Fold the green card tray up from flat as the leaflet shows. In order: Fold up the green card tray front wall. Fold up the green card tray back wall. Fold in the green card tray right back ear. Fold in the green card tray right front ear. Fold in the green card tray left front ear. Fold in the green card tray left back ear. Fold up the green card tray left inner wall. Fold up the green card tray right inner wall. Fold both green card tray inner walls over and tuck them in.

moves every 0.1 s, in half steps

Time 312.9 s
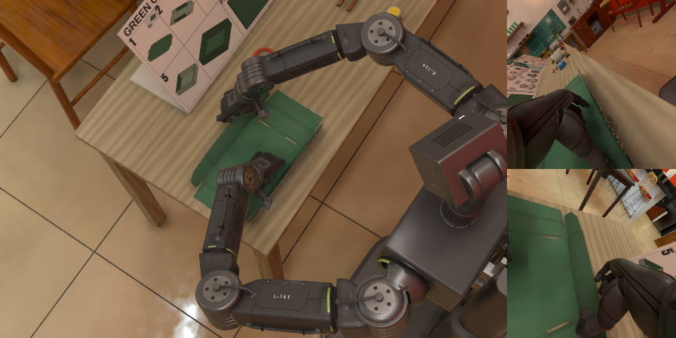C568 R464915446523597502403523492030t513510591i513568590m505537562r492534555l482533550e547844457 L480922410500600500441500420065t512513602i512410603m505463563r491466556l482467550e460856322

R525500483501498490500
R529500480502500488500i501496501 Li501513504
R534500476502500486500i500498501 Lt501491503
R532498474500500488500i500500501
R532502474500500488500i500500501 Li501513504
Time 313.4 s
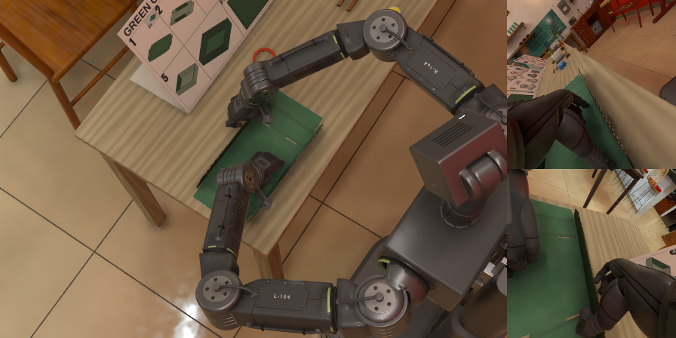C568 R469914443530595503405530492028t513510591i513564590m505537562r492534555l482533550e548842458 L481922410500600500441500420064t512514602i513411604m505463563r491466556l482467550e460856322

R530508476499498490500i500501501e504492503 Lt501490503
R527514478e504492503
R525512479i500501500
R516494486 Lt500491502
R507472495
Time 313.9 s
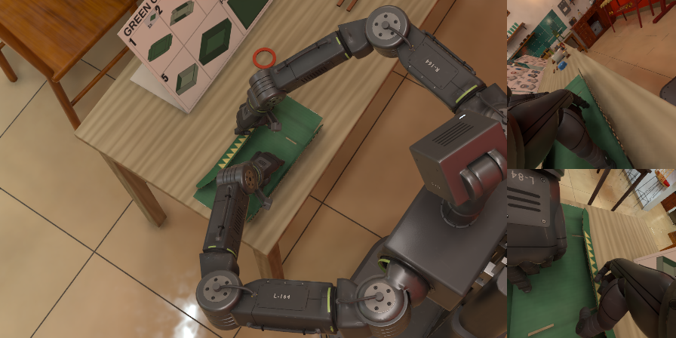C568 R475916438534594503407534491030t513510591i513568591m505537562r492534555l482533550e549840459 L481922410500600501441501420064t512514602i513411604m505463563r491466556l482467550e460856322

R495452503 Lt500492501
R489448509 Lt500493501
R489462509i500501500
hold
hold
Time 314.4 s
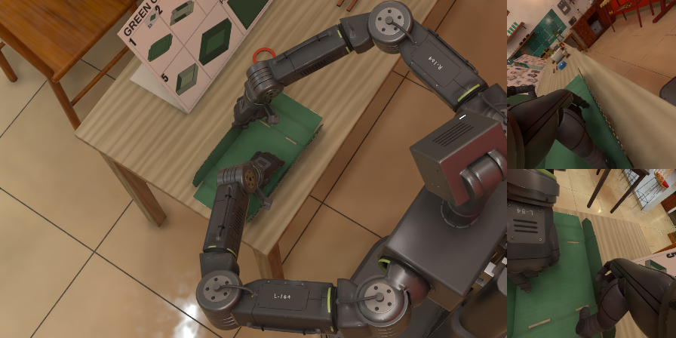C568 R474907439535594503407535491030t513510591i513568591m505537562r492534555l482533550e550837459 L481922410500600500441500419064t512513602i513411604m505463563r491466556l482467550e460856322

Ri500501500
hold
hold
Li501512503
hold
R498502500
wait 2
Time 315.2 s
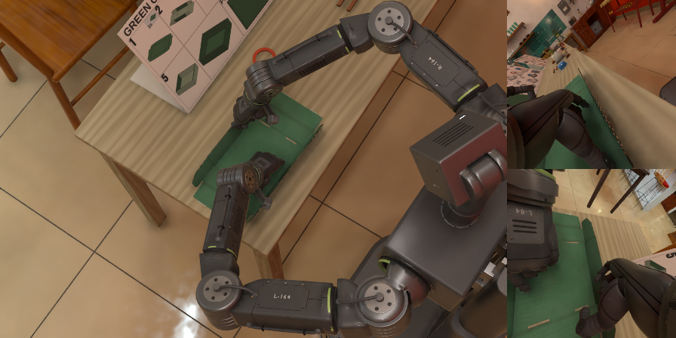C568 R474907439535594503407535491030t513510591i513569591m505537562r492534555l482533550e549837459 L480922410500600500441501419064t512513602i513411604m505463563r491466556l482467550e460856322

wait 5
Lt501493502
Li501513504
hold
hold
hold
Lt500492502
R502500502500502500500t500498501i500502502 Li500512503
R511496526500508500500t500493507i499508508
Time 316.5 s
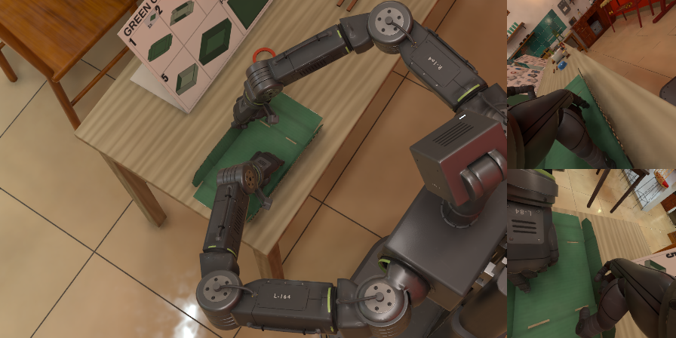C568 R474907439535594503407535491032t513509591i513571593m505537562r492534555l482533550e549837459 L481922410500600501441501420064t512513602i513411604m505463563r491466556l482467550e460856322

R521492553500516500500t500490512i499512514 Lt501493501
R528488577500522500500t499485511i500515510e539486526
R531486585500524500500t500486506i501510503 Le502508502
R529488585500524500500t501492501i501505499 Li501513504
R527494583500522500500t500496499
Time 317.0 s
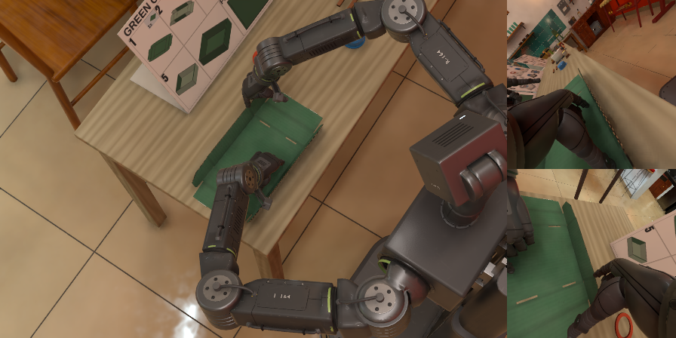C568 R480905454534594498406535506059t513491604i513588604m505537562r492534555l482533550e557834464 L480922410500600500441500420064t513513602i513411604m505463563r491466556l482467550e460855322

R519512569500516500500
R509528554502510500500
R504544531
R506552513
R521536495500500500500 Lt501493502
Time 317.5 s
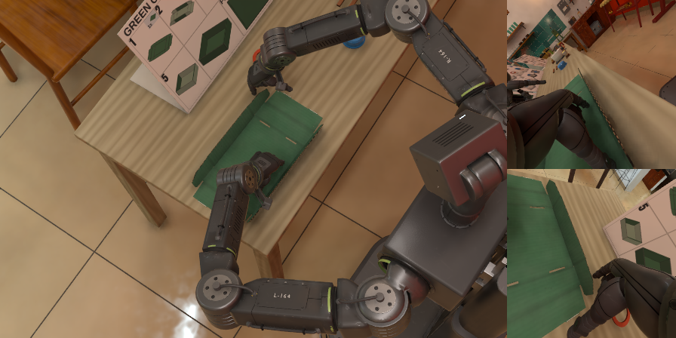C568 R482912463534594496407534512059t512489603i513586605m505537562r492534555l482533550e559838466 L480922410500600500441500420064t513513602i513411604m505463563r491466556l482467550e460855323

R537514483 Lt500492502
R545492468
R543484455i500504499
R530482444
R515482437i500504499
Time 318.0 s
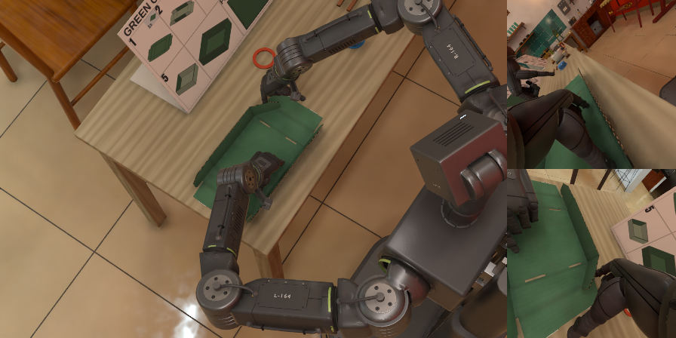C568 R490911456534594496407534512061t512489603i513589604m505537562r492534555l482533550e566836469 L481922410500600501441501420064t512513602i513411604m505463563r491466556l482467550e460855322

R497488435
R483494437e468486483
R469500445e457494478
R464504457i501501500
R475496476
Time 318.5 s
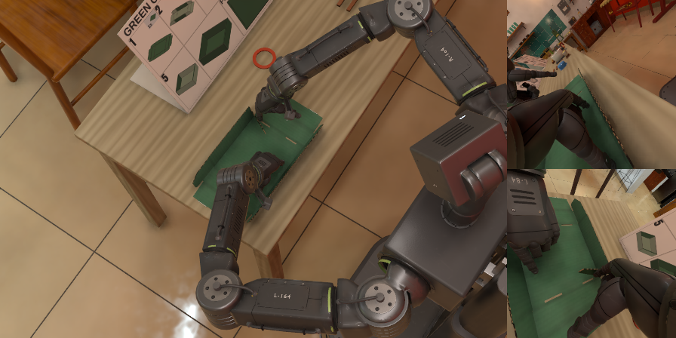C568 R486909444534594496407535512061t512489603i513589604m505537562r492534555l482533550e560834466 L480922410500600500441500420063t512513602i513411604m505463563r491466556l482467550e460855323

R493482495
R515464508 Lt500491502
R533454511i500499500
R561464496
R588484476
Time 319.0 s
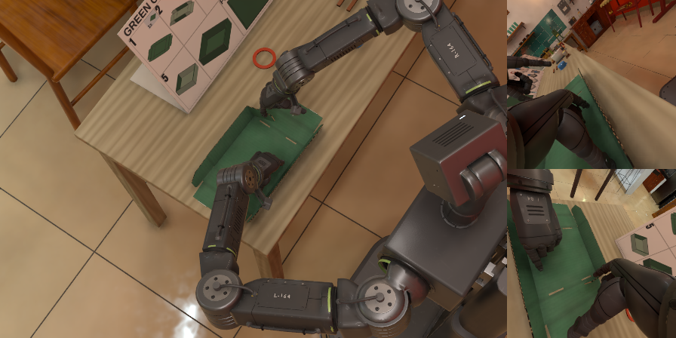C568 R492903443534594496407534511061t512489603i513589604m505537562r492534555l482533550e564831468 L480922410500600500441500420063t513513602i513411604m505463563r491466556l482467550e460855322

R609500459e571482526
R618506450e575486525
R620508448e572490520
R618512450
R600524461
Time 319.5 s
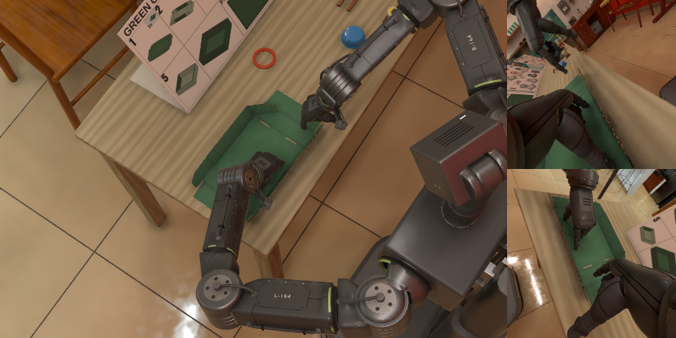C568 R516904434533594496406533512061t512489603i513589604m505537562r492534555l482533550e580828473 L480922410500600500441500420063t512513602i513411604m505463563r491466556l482467550e460855323

R578538475
R546552490 Li501512503
R518554501
R490538515
R472516528
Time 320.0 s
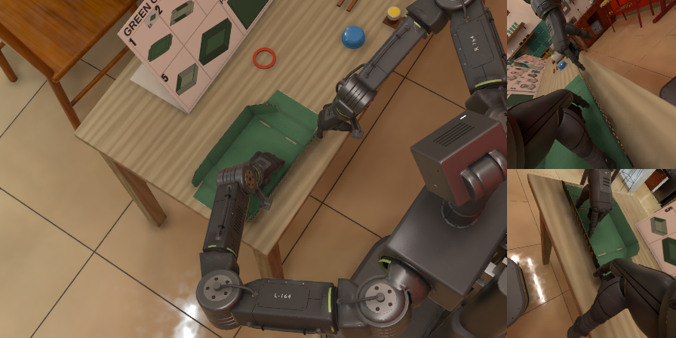C568 R523912433534594496407534511061t512489603i513589604m505537562r492534555l482533550e585834475 L480922410500600501441501419063t512513602i513411604m505463563r491466556l482467550e460855322

R455496532e477488495
R444484526
R436482511i499501500
R434484497
R438490481
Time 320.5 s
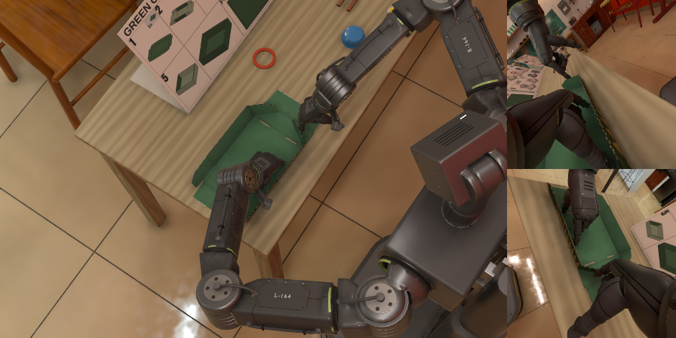C568 R511910436534594496407535511061t512489603i512589604m505537562r492534555l482533550e578831473 L480922410500600501441501419063t512513602i513411604m505463563r491466556l482467550e460855323

R446496468
R457500458
R468502455
R484494471
R497482494 Lt501492502
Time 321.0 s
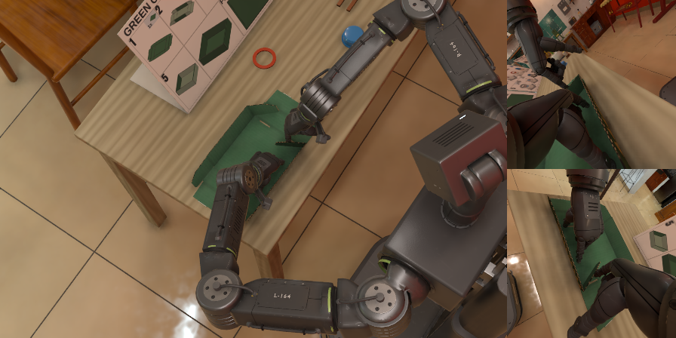C568 R504910429534594496407535511061t512489603i512589604m505537562r492534555l482533550e567832470 L480922410500600500441501419063t512513602i513411604m505463563r491466556l482467550e460855323

R508462515i501500500
R513448526e535466509
R511456522
Lt500492502
hold
